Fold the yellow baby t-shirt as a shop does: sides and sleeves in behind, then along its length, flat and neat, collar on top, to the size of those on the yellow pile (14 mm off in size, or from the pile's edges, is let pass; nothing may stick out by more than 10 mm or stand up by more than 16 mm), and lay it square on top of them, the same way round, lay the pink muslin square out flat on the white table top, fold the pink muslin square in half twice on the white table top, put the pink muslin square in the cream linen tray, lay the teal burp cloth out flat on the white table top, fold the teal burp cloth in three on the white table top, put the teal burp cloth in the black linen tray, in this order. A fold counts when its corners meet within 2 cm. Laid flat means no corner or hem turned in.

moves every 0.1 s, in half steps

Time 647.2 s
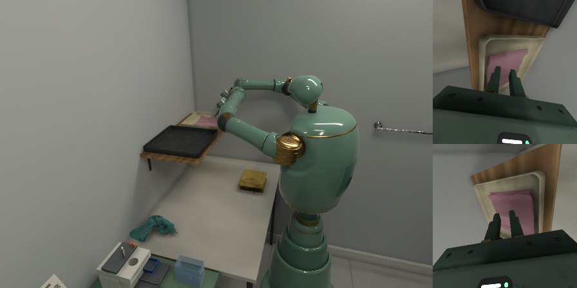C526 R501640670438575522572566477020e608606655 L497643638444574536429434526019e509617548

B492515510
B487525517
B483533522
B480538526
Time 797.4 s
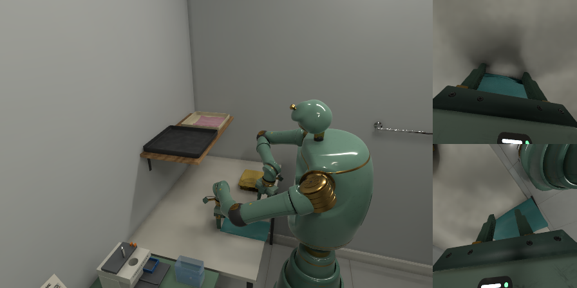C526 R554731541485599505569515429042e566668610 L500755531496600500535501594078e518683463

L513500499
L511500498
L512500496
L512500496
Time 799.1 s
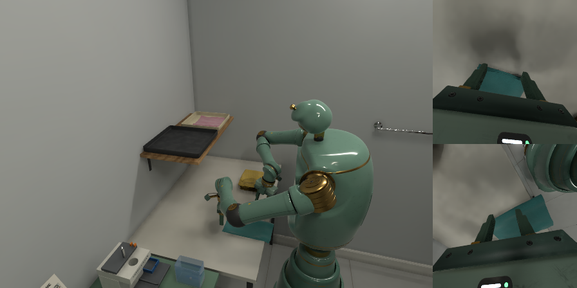C526 R552732542480598507574520435045e565668610 L502747530494600501522500598073e515680459

R490498501504492505500 L497470486504478505500
R490500501504492505500 L498472484504474505500
R490500501504492505500 L499476483504474505500
R490500501504490505500 L499480483503474507500
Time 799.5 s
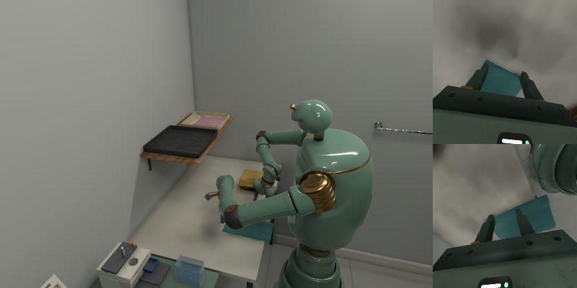C526 R550732542476597509577524440045e565667609 L501741526490599503504497600068e512678453

R487500501504492505500 L500482486506476506500
R487500501503492507500 L500484488506476506495
R486500500505492508500 L501486487507476507500
R486502500505492508504 L504488486507474507500
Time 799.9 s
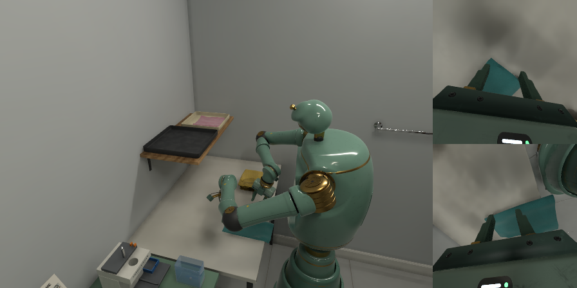C526 R547732542472596509579528446045e564668609 L501738524485599505488494599063e511676448

R482502498505492508500 L507488485510474507500
R479500499505492508503 L507488485510474507494
R478500500505492508500 L508488484509474508500
R478500500503492509500 L508490484507472507495
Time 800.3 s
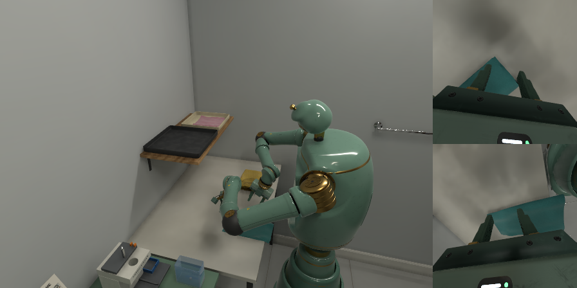C526 R542732542466593511580535452052e564668608 L502735521477597508467484593057e511676443

R479502499503492509500 L510490485508472505500
R478502500503492509500 L509492487509472508500
R477500499505490508500 L509494487509474508500
R478500500505490508500 L509496487510474507500
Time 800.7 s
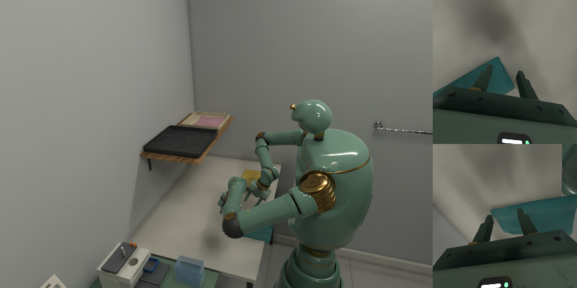C526 R537733542459591511581542459052e563669607 L504734518470595510450476583052e511676440

R478500498503492509500 L509498487515474507500
R477500499502492511500 L509500489520476506500
R477500499502492511500 L511500490523476505500
R474500500502492511500 L514500490524476506500
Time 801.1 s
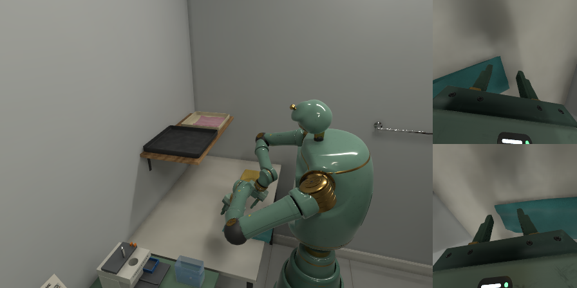C526 R532733542452587511580548465052e564669607 L506734516464592516437463568052e513679434

R472502499502490511500 L512498489526476507500
R471500500502490511500 L512500489526476507500
R474500500502492511500 L512500489524476506500
R476500501501492510500 L511500490523476505500
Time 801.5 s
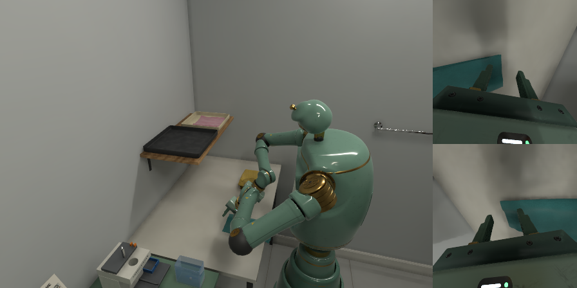C526 R527733542446583509578554470052e564670607 L508734514456587525429450550052e517684427

R478500500501492510500 L510500492520478506500
R478500500502494508500 L508500491518482505500
R484500499501494506500 L507500493516486505500
R487498499501496506500 L506498494511488505500
